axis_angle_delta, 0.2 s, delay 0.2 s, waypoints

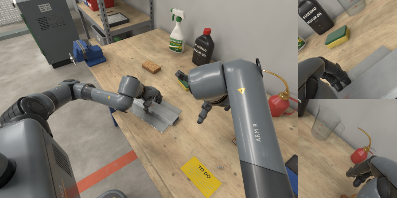R 601 -76 1100, 0 0 -100, 100 0 0, 96, tips 17 -13 122, 29 106 124, 6 97 124, -17 101 122. L 527 189 926, 0 0 -100, -95 -31 0, 66, tips 17 -6 123, 27 -88 125, 6 -88 125, -16 -88 121. Camera 254 -263 1535, 34 60 -73, 85 -53 -4

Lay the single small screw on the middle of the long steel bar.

right position: 0.0 0.0 0.0; gripper: 7.1; middle: 0.0 -5.3 -4.8; ring: 0.5 -6.1 -5.1
left position: 0.0 0.0 0.0; gripper: 6.6; thumb: 0.0 0.0 0.0; index: 0.0 0.0 0.0; middle: 0.0 0.1 0.0; ring: 0.0 0.0 0.0
